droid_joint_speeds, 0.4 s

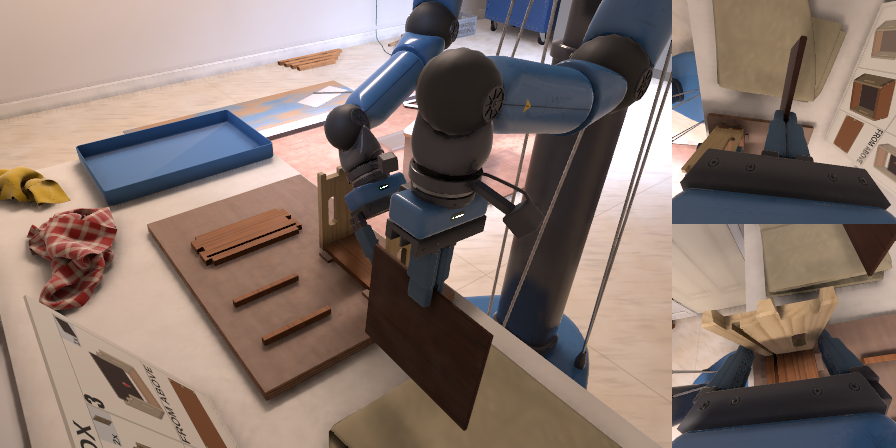R joints -22 11 69 45 -67 99, 461 97 99, 0 70 -71, 100 0 0, 89. L joints 7 26 81 0 -103 -97, 598 281 224, 7 0 -100, 100 0 7, 5. Torso joints 815. Base. Camera 932 595 617, -47 -68 -56, -82 57 -1

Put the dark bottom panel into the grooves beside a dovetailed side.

[0.01, 0.02, -0.06, 0.01, 0.02, -0.04, 0.15, 0.00, 0.01, -0.01, 0.00, 0.00, 0.00, 1.00, 0.000, 0.000, 0.000, 0.000]
